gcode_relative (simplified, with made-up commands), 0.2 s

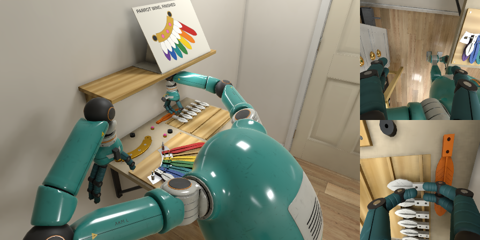R 582 -390 39, -11 2 -99, 99 -4 -11, 9, tips 0 -14 129, 12 13 131, -12 13 131. L 299 288 235, 0 0 -100, 0 -100 0, 126, tips 0 75 145, 12 -74 147, -12 -74 147. Base. Camera -172 605 774, 50 -69 -53, -82 -58 -2

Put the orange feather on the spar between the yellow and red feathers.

T1 G91 G1 X17.8 Y7.7 Z-5.3 A-0.2 B-2.3 C0.0 S9.5
